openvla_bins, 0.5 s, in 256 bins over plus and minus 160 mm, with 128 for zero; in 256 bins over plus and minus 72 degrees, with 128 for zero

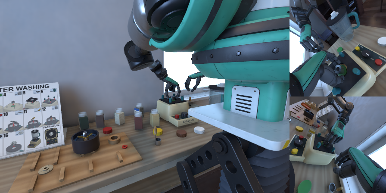R 311 -46 958, -23 94 25, -97 -24 0, 10, tips 15 35 124, 21 59 125, 4 60 125, -12 60 122, -27 62 109. L 175 3 893, 2 97 24, -98 7 -19, 41, tips 15 -18 124, 24 -74 126, 6 -74 125, -10 -40 62, -21 -39 56. Base. Camera 343, -3 -97 -24

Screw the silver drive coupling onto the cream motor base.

128 128 128 128 128 128 26 128 128 128 128 128 128 128 128 128 128 128 128 128 128 128 127 129 128 127 97 121 107 128 128 128 128 128 128 128 128 128 128 128 131 128 128 129 128 128 128
